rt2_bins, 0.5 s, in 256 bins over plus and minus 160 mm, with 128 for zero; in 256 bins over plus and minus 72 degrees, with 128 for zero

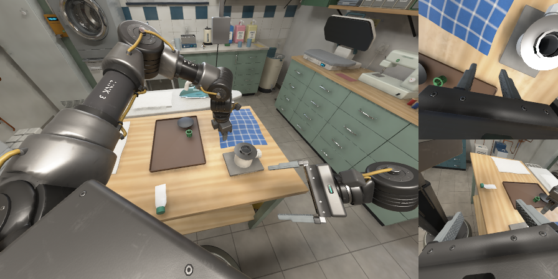R 345 -57 261, -26 85 -45, 78 46 42, 110. L 599 200 145, 23 0 -97, -67 -72 -16, 48. Base. Camera 122 36 622, 62 31 -72, 45 -90 0

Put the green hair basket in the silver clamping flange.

0 128 128 128 128 128 128 0 135 199 121 117 115 159 162 128 128 128
